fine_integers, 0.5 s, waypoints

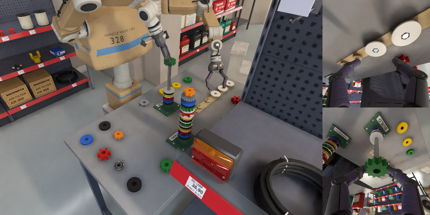R 395 18 297, 27 30 -92, -72 69 1, 42, tips 0 -29 145, 0 30 146. L 521 306 64, 41 -28 -87, 55 84 -1, 74, tips 0 46 146, 0 -45 147. Base. Camera 987 -646 754, -53 55 -65, 71 70 1
39484,1847,29690,-10737,25375,2424,4202,0,-2881,14521,0,2981,14615,52076,30602,6390,7499,25276,-2161,7391,0,4568,14578,0,-4484,14662,0,0,0

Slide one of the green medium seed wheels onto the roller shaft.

39508,1816,28543,-10744,25366,2419,2748,0,-1817,14253,0,1335,14219,52069,30589,6391,7501,25279,-2155,7447,0,4640,14577,0,-4555,14651,-3,1,0
